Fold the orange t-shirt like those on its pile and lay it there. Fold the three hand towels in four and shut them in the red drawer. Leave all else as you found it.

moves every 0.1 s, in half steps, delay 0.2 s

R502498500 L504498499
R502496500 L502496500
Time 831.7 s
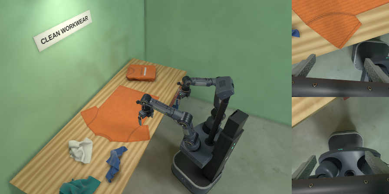C543 R582800564500600500575500566110e658756576 L498793500500600500575500566110e568759476

R504490499e500492500 L502490500e500492500
R504482499e502482500 L502482501e500482500
R504474501e502472500 L504472501e502472500
R502466501e500466500 L504464499e502464500
R502458500e500460500 L504456499e500458500
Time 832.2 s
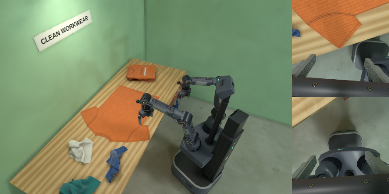C543 R582798564500600500575500566110e658754576 L498791500500600500575500566110e568758476

R502450500e498456500 L502448500e498456500
R504442499e498456500 L502442500e496456501
R504444499e500456500 L502444500e496456501
R504454499e500456500 L504452501e500456500
R502458501e500456500 L504456499e502456500
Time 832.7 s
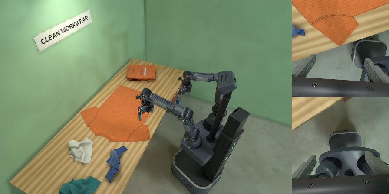C543 R582785564500600500575500566110e657744576 L498778500500600500575500566110e568747476

R502456501e500456500 L504456499e502456500
R504454499e500456500 L504454499e500456500
R504456499e502456500 L502456501e500456500
R504456499e502456500 L502454501e500456500
R502452500e500454500 L502452501e500454500
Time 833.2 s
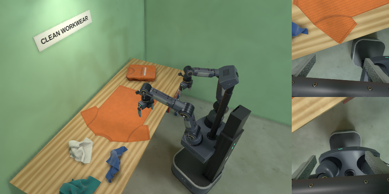C543 R582774564500600500575500566110e657733576 L498767500500600500575500566110e568736476

R504454499e500454500 L504452499e502454500
R504454501e500456500 L504454499e502456500
R504456501e500458500 L504454499e502456500
R502456500e500456500 L504456499e502456500
R502456500e500456500 L504454499e500456500
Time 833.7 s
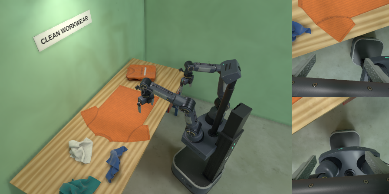C543 R582763564500600500575500566110e657721576 L498755500500600500575500566110e568724476

R504454499e500456500 L504452499e500456500
R504456499e502456500 L504454499e500456500
R504454499e500454500 L502454501e500454500
R504454499e500454500 L502454501e500454500
R504454501e500456500 L504454499e500456500
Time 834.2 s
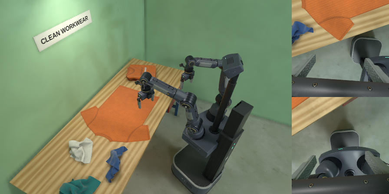C543 R582751564500600500575500566110e657710576 L498744500500600500575500566110e568713476

R504456501e500456500 L504454499e502456500
R504454499e500456500 L504454499e500456500
R504454499e500456500 L504454499e500456500
R502456500e500456500 L504454499e500456500
R502454500e500456500 L504452501e500456500
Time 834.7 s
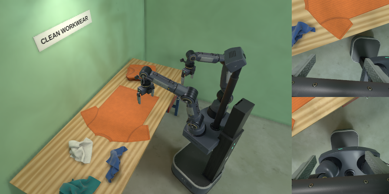C543 R582740564500600500575500566110e657698576 L498733500500600500575500566110e568702476

R504454499e500456500 L504454501e500456500
R504458499e502458500 L504458499e502458500
R504462501e502458501 L504462499e501458498
R504470501e502458501 L504468499e503458497
R504478501e502470501 L504478499e503468497
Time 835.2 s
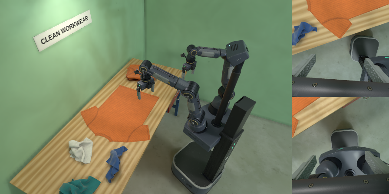C543 R582729564500600500575500566110e657687576 L498722500500600500575500566110e568690476

R504488499e502484500 L504486501e502484500
hold
hold
hold
hold
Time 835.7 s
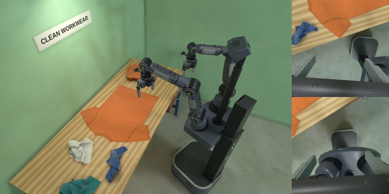C543 R582725564500600500575500566110e658681576 L498718500500600500575500566110e568684476

B502502503
B509507511
B520515522
B530524534
B538531545
B544537553
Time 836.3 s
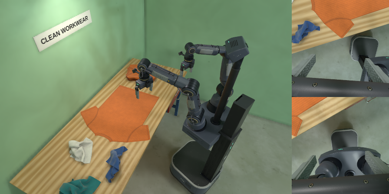C543 R575725562500600500573500569110e652681577 L494717495500600500573500569110e565684474

B550541559
B551543561
B551543561
B550542560
B545537554
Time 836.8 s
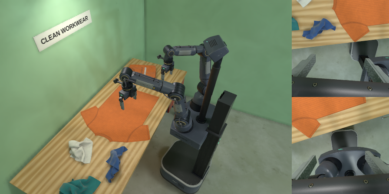C543 R534725552500600500558500582110e611681582 L468718470500600500558500582110e545684464

B540533548
B531525536
B522517525
B511509513
hold
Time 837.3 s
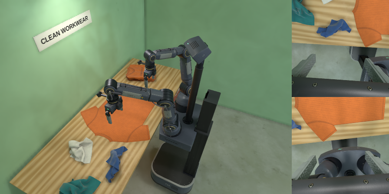C543 R503725536500600500543500590110e571681578 L452718444501600500543500590110e528684451

hold
hold
hold
hold
hold
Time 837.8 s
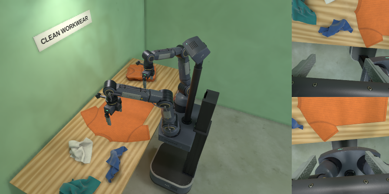C543 R502725535500600500542500591110e566681577 L452718443500600500542500591110e525684449

hold
R507504519500502502500
R509510537502506501500
R513516559503508503500
R516518570503510505500
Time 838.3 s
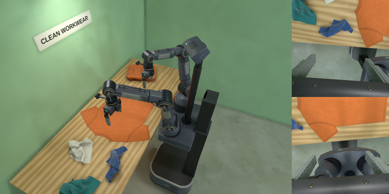C543 R502726537500600501543500590110e567681578 L451718442500600500542500591110e525684449

R518522578503512505500
R517522582505512505500
R519524588506512507500
R519522588506512507500
R520524588505512505500
